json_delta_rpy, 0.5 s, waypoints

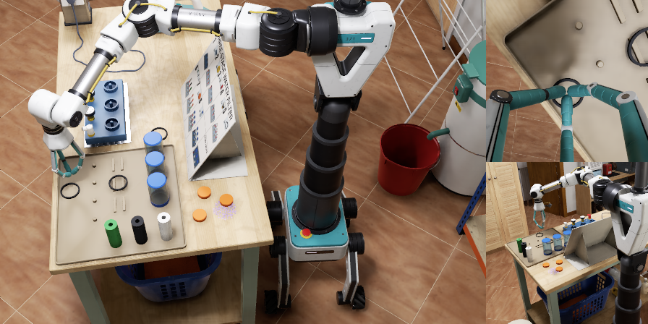R 164 -843 933, 0 0 -100, 82 57 0, 2, tips 0 -9 199, 7 3 200, -6 3 200. Base. Camera 1321 -378 2414, -62 4 -78, 5 100 1

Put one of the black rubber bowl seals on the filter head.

{"arm": {"position": {"x": 19.6, "y": -9.8, "z": -6.4}, "grip": 0.36, "thumb": {"thumb_x": 0.0, "thumb_y": -31.1, "thumb_z": 0.1}, "index": {"index_x": 27.3, "index_y": 16.4, "index_z": 0.0}, "middle": {"middle_x": -28.6, "middle_y": 16.9, "middle_z": 0.0}}, "base": {"forward": 0.1, "left": -0.1, "turn_left": 0.0}}
